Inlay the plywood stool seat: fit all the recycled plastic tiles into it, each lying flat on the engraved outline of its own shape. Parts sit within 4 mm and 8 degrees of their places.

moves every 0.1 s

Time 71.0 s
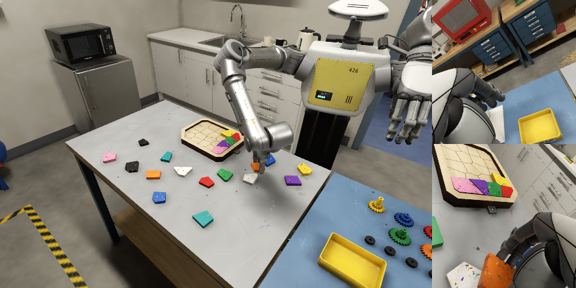C536 R545656427497600497487503599044t513520634i525580635m506580635r489545562e518564467 L613578374500600500542500591104t509510633i525388635m507387635r489387631e711547393

R466500536501453505500t500515498r500501499
R465499536501453505500t500515497r500502499e489476525
R466499536502453505500t500515497
R467498536502454506500t500515497
R466498536502454506500t500515498
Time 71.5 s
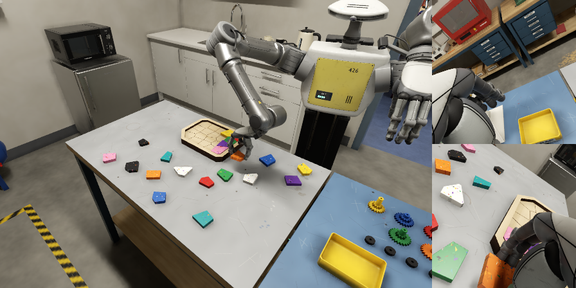C536 R526656445494600493417498556044t514520634i525580635m506580635r489547560e511552483 L613578374499600500542500591104t509510633i525388635m507387635r489387631e711547393

R466498536502454506500t500515498
R467499536503454506500t500515498e475497566
R468500535503454506500t500515497i500493499e472509586
R468501535502454507500t500515497e477517606
R469501536502454507500t500515497e491519619
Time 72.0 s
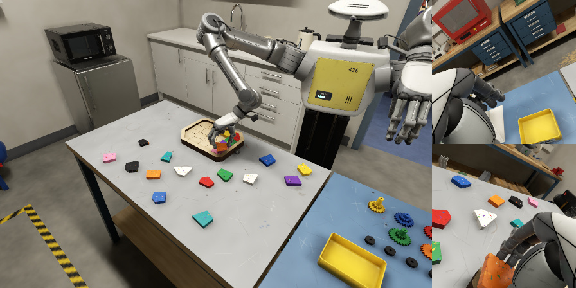C536 R508656462491599491404489475044t514520634i526580635m506580635r489547560e498552524 L612578374499600500542500591104t509510633i525388635m507387635r489387631e711547393

R472501535502458507500t500514497e506521616
R476502530502464507500t500514497e515519597
R481505522501473506500t499515498e516513564
R488508514501484503500t499515498
R495508506500492501500t499515498
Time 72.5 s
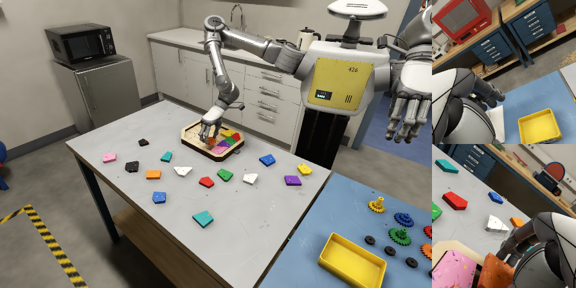C536 R496659475487599489433483427044t513520634i526580636m506580635r489547560e503559566 L613578374500600500542501591104t509510633i525388635m507387635r489387631e712547393

R499504503t499515497
Rt499515497
R501499502t499515497
Rt499514497
R501500500501501499500t499514498
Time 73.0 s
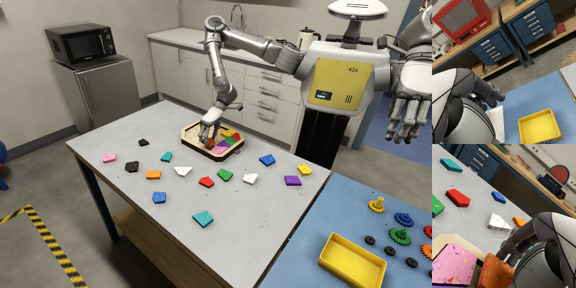C536 R496660476487598488435483426044t514520634i526580636m506580635r489547560e504560567 L612578374500600500542501591104t509510633i525388635m507387635r489387631e711547393

R502501499502502498500t499515498
R502501500502502497500t499515498
R502502501t499515497
R501505502t499515497
R501509502t499515497
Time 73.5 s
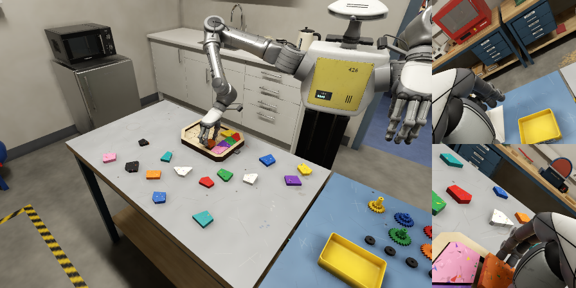C536 R496662476490599491433487427044t514520634i526580636m506580635r489547560e503560565 L612578374500600500542501591104t509510633i525388635m507387635r489387631e711547393

R501509501t499515497
R501506500t499515497
R501502499t499515497
R502499497t499514498
R502499496t499515498
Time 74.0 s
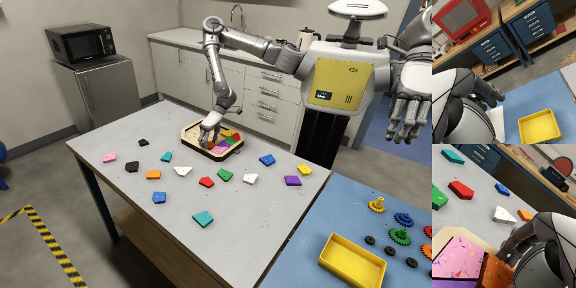C536 R496665475490599491433487427044t514520634i526580635m506580635r489547560e501560561 L612578374500600500542501591104t509510633i525388635m507387635r489387631e711547393

Rt499515498
R501499499t499515497
Rt499515497
Rt499515497
Rt499515497m500494498
Rt498515497
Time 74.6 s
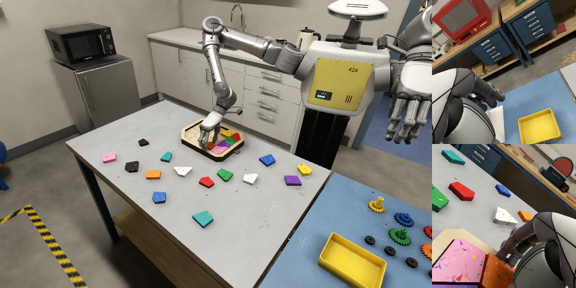C536 R496665474490599491433487427044t514520634i526580635m507580635r489547560e501560560 L612578374500600500542501591104t509510633i525388635m507387635r489387631e711547393

R502499500t498515498
Rt498515498
Rt498515498
Rt498515497
Rt498515497
Rt499511498i499495499m500495499
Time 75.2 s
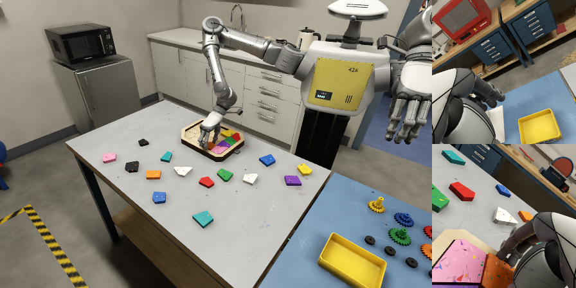C536 R496665474490599491433486427044t514520634i526580636m507581635r489547560e501560560 L612578374500600500542501591104t509510633i525388635m507387635r489387631e711547393

Rt499504500i500498500m500498500
Rt500499500i500501500m500501500
hold
R501499500i500501500m500501500
Rt500499500i500501500m500501500
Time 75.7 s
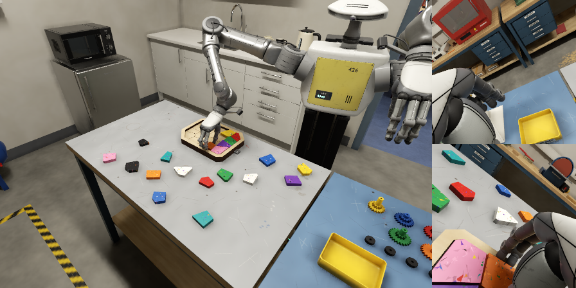C536 R496665474490599491433487427048t513518634i526581636m507582635r489547560e501560560 L612578374500600500542501591104t509510633i525388635m507387635r489387631e711547393

Rt500498500i500503500m500502500
Ri500503500
Rt500499500i500503500r500499501
Rt500501500i500501500r500498505
R501497501r500497507
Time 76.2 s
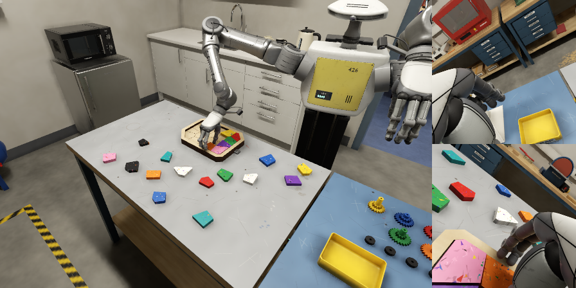C536 R496665474490599491433487427051t513516634i526584636m507584635r489545563e501560560 L612578374500600500542501591104t509510633i525388635m507387635r489387631e711547393

R501488501r500497507
R499480501r500499506
R484480503500502499500
R466485506501505499500
R450491508501506498500r500500501
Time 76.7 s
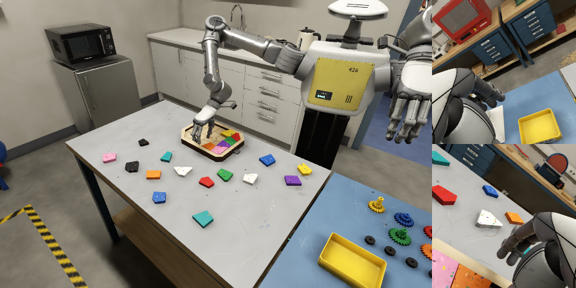C536 R487658476491599492430488430051t513517634i526584636m507584635r489544570e504560568 L613578374499600500542501591104t509510633i525388635m507387635r489387631e711547393

R442495509501507498500t500502500i500498500m500498500r500500501
R439497510500507498500t500505500
R438499512500507498500t500502500m500499500
R438499513501508498500
R437499512501508499500
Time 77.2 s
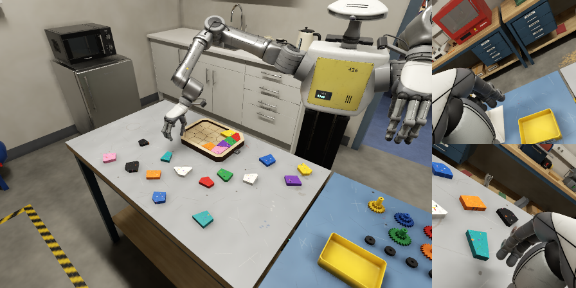C536 R457657481495600495422493438046t513520634i526582636m507582635r489544571e504560567 L612578374500600500542501591104t509510633i525388635m507387635r489387631e711547393

R438498512501508499500
R438498511501507499500
R439498511501507499500
R444499511501507499500
R459503509501506500500
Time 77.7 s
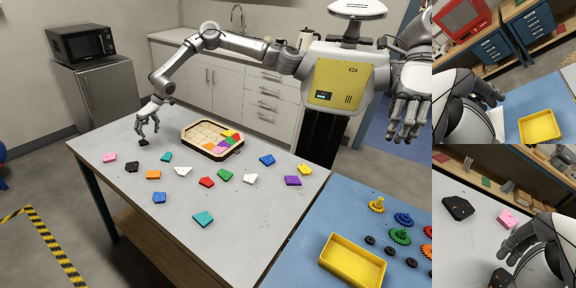C536 R422657487499600498413498450047t513519634i526582636m507582635r489544571e498564556 L612578374500600499542501591104t509510633i525388635m507387635r489387631e712547393

R474507506500504501500
R483509504500502501500
R485510504500502500500e495522494
R490512502e495527498
R495515504e497524500
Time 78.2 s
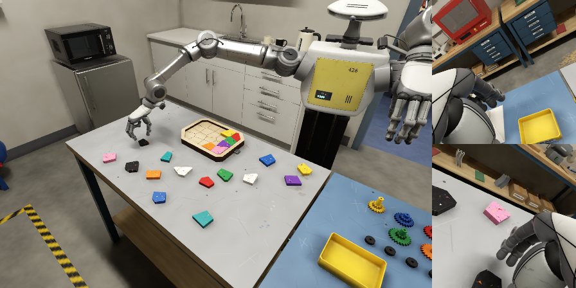C536 R413663489499600498412499453047t513519634i526582636m507582635r489544571e495573552 L612578374500600500542501591104t509510633i525388635m507387635r489387631e712547393

R500509501500501501500
hold
R502498500
hold
hold
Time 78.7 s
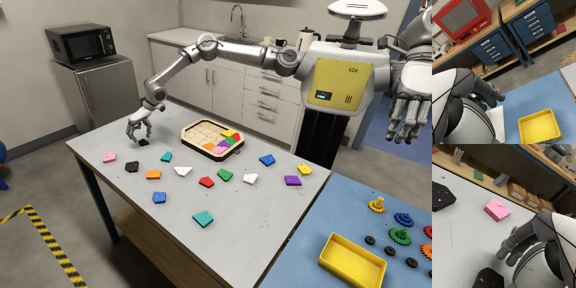C536 R413665489499600499411498454047t513519634i526582636m507582635r489544571e495576552 L613578374500600500542501591104t509510633i525388635m507387635r489387631e712547393

R501507501
R501514500500499500500e498518499
R502514500
R502510502
R501503501
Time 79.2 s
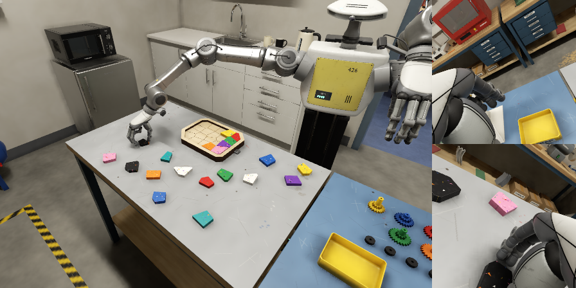C536 R413671489499600499412498453047t513519634i526582636m507582635r489544571e495581552 L612578374500600500542501591104t509510633i525388635m507387635r489387631e712547393

R502500501
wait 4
R501498500
hold
hold
R502498500
hold
hold
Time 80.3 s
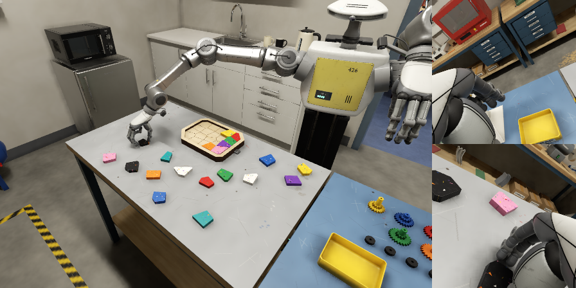C536 R413671489499600499412498453047t513519634i526582636m507582635r489544571e494581552 L612578374500600500542501591104t509510633i525388635m507387635r489387631e712547393

Rt501503500i500496500m500497500
Rt501505500i500494500m500495500
Rm500495500
Rt501505500i500494500m500495500
Rt501504500i500494500m500495500
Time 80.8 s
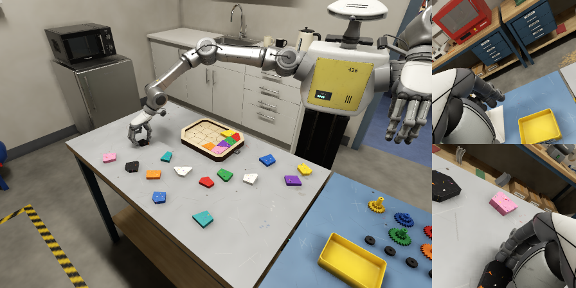C536 R413671489499600499412498453036t514524634i526576636m507576635r489544571e494581552 L612578374500600500542501591104t509510633i525388635m507387635r489387631e712547393

Rt500499500i500499500m500495500
Rt500504499i499498499m500499499
Rt501510498i499496499m500498499r500500498
R501494500t502517496i499493498m500496498r500500497
R502486500t501516496i499492498m500494498r500500497
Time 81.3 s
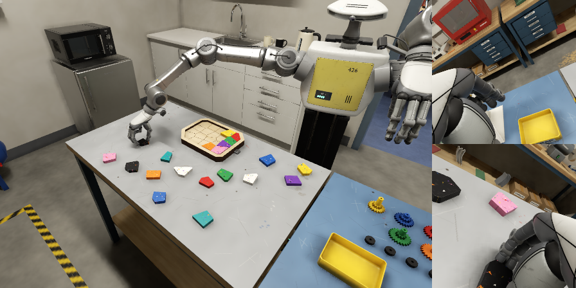C536 R413670489499600499412498453034t514525634i526575635m507575635r489544569e495581552 L612578374500600500542501591104t509510633i525388635m507387635r489387631e712547393

R506476500500502500500t501515497i499491498r500500497
R513469500500505500500t501514497m499493498r500500497
R526470500499511499500t501514497r500500497
R541477500498517497500t501514497r500501497
R551485499498522497500t501514497m500494498r500501497
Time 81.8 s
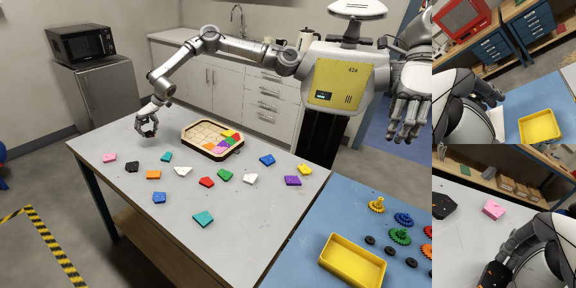C536 R426658489500600496404499471033t514525634i526575635m506575635r489544564e498568558 L613578374500600500542500591104t509510633i525388635m507387635r489387631e712547393

R557491498499525496500t501514497r500501497
R560495496499527496500t501514497r500501497
R562498496499528496500t501514497
R563500497499529495500t500514497r500501498
R565500497500528494500t500514497r500501499
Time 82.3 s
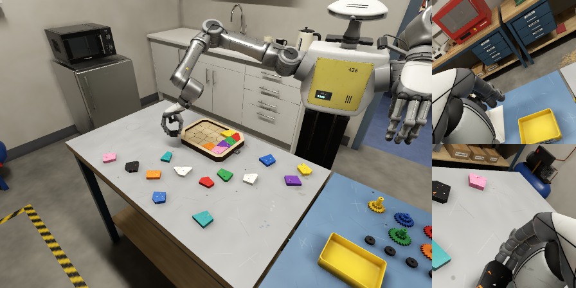C536 R454656487503600491401504515033t514525634i526575635m507575635r489546561e500563561 L612578374500600500542500591104t509510633i525388635m507387635r489387631e711547393

R566500497500528494500t500514497
R565500497500528494500t500514497
R565500498501528493500t500514497
R564500499501527493500t500514497
R560502500501525493500t500514497
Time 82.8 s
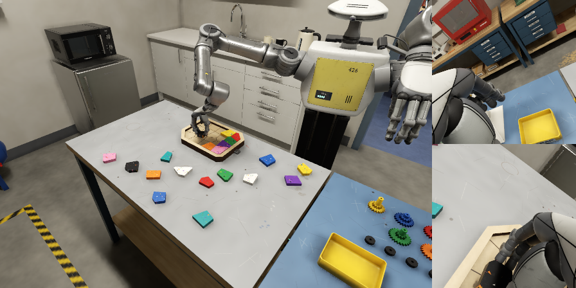C536 R490656486507599487425514564033t514525634i526575635m507575635r489546560e497566553 L612578374500600500542500591104t509510633i525388635m507387635r489387631e711547393

R550505499501521494500t500514497
R539508499501517495500t500514497e493510479
R524510500501510496500t500514497e496507482
R513509500501505498500t500514497e497506488
Rt500514497
